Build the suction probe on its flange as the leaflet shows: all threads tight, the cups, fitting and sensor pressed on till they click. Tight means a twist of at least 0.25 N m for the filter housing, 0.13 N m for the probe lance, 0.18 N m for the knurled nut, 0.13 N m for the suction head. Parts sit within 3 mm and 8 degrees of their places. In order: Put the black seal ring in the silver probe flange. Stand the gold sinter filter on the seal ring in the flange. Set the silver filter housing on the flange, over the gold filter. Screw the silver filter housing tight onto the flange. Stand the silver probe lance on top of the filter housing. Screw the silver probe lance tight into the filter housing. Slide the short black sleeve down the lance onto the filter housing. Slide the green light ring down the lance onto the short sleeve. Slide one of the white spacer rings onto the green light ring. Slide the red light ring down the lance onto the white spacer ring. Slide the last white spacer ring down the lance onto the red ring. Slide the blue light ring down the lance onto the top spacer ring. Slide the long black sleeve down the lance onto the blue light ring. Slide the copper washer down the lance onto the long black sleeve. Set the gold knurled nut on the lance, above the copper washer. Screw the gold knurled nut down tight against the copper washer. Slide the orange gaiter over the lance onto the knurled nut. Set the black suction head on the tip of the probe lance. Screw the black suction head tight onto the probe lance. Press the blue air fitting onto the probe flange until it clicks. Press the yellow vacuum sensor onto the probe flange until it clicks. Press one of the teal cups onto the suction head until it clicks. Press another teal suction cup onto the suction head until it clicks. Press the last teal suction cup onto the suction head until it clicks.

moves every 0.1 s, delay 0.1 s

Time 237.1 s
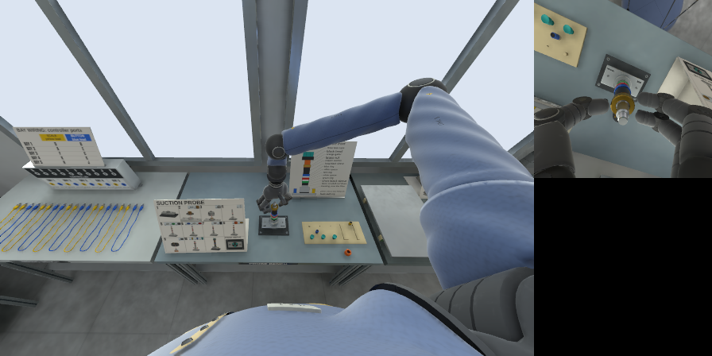C549 R507687367500600499408499460040t500468659i515530660m485530660e605558370 E491548

R499498499501451500500
R500499499500451500500e498492502
R499499499500451500500
R498498499500451500500e495489502
R499499498500451500500
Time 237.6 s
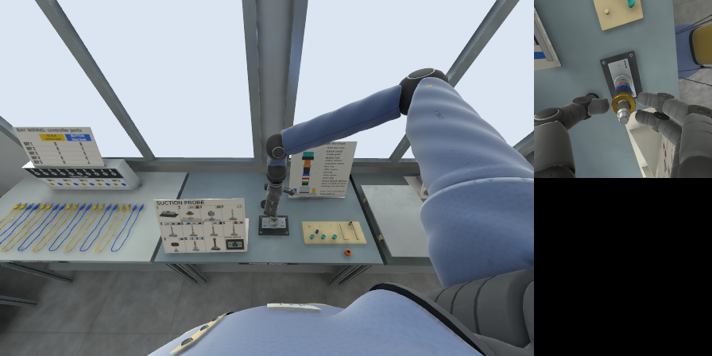C549 R507687367500600500475500403040t500468659i515530660m485530660e603552371 E491548

R499499499501451500500
R499499499501450500500e497490501
R499498499500450500500
R499498499500450500500e496488501
R500499499500451500500
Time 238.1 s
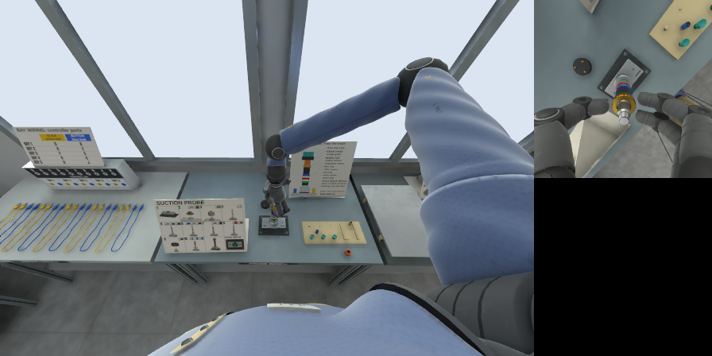C549 R507687367500600500561500420040t500468659i515530660m485530660e599547372 E491548

R499498498500451500500
R499499497500451500500e495490501
R499498498501451500500
R499498499500450500500e494487501
R499499498500451500500
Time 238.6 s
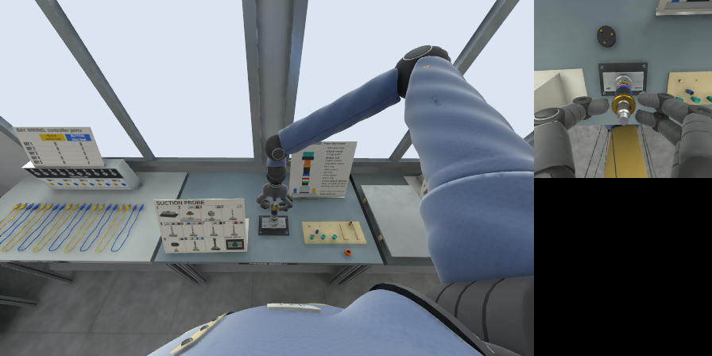C549 R507687367500600500600500498040t500468659i515530660m485530660e596541373 E491548

R499499499500451500500e493488501
R500499498500450500500
R500498499500451500500t500505500i500495500m500495500
R500499499500451500500e495489500
R499499499500452500500t500505500i500495500
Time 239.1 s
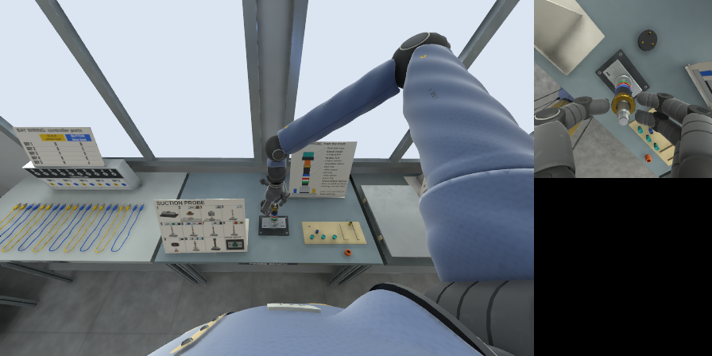C549 R507688367500600500563500577036t500470659i515528660m485528660e591534374 E491548

R499499498500465500500t500498500i500495500m500495500
R499498499500484500500i500495500m500495500e507504499
Ri500495500e511512499
R500499499500503500500t500499500i500495500m500500501e512514499
R499499498500519500500t500503499i500499499m500499499e510514499
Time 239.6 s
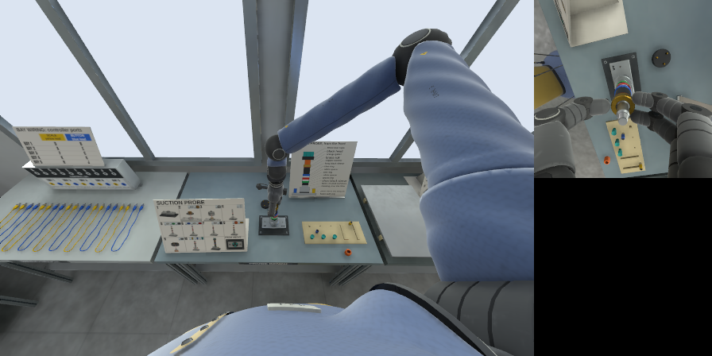C549 R507687367500600500527500596030t500469659i515522661m485522660e591533374 E491548

R498499498500538500500t500506498i500498498m500498499
R499499498500548500500t500508497i500496497m500495497
R499499498500550500500m500495498
R499499498500550500500t500506498i500494498m500493498e509514498
R499499498500551500500
